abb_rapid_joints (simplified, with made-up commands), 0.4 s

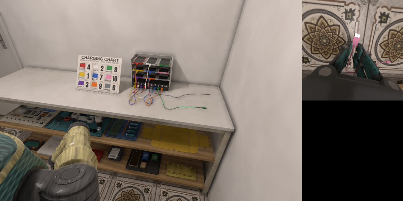R joints 70 -15 33 55 113 37 93, 625 222 147, -9 4 -100, 46 89 0, 15. Torso joints 405. Base. Camera -166 -395 1392, 84 -9 -54, -9 -100 3
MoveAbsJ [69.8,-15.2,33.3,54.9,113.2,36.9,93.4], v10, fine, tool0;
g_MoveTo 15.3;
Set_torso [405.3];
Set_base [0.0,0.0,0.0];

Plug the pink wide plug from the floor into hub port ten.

MoveAbsJ [70.6,-15.1,33.3,56.0,113.1,36.8,94.0], v20, fine, tool0;
g_MoveTo 5.4;
